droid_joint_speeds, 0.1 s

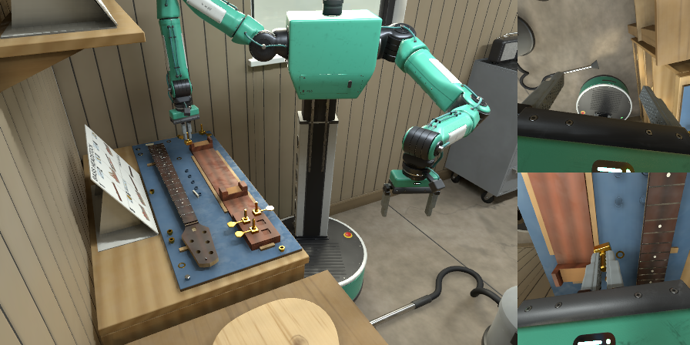R joints 9 126 -89 131 68 -11 -7, 103 -576 144, 0 0 -100, 50 -86 0, 8. L joints 68 21 -66 72 66 -98 45, 702 131 197, 0 0 -100, 0 -100 0, 110. Torso joints 790. Base. Camera 1524 -257 833, -85 -1 -52, 0 100 -2

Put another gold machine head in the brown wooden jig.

[-0.02, -0.08, 0.36, -0.02, 0.39, -0.21, 0.23, 1.00, 0.00, 0.00, 0.00, 0.00, 0.00, 0.00, 0.00, 0.00, 0.000, 0.000, 0.000, 0.00]
